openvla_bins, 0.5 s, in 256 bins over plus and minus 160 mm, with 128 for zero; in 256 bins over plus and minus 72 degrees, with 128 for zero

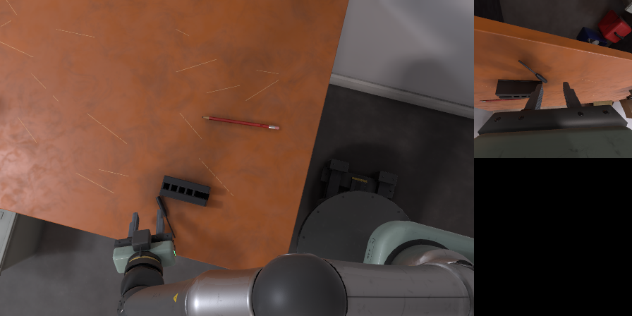R -188 126 906, -11 -59 80, -99 12 -5, 40. Camera 957, -1 -11 -99

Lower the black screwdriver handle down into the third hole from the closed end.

156 137 133 125 130 100 93
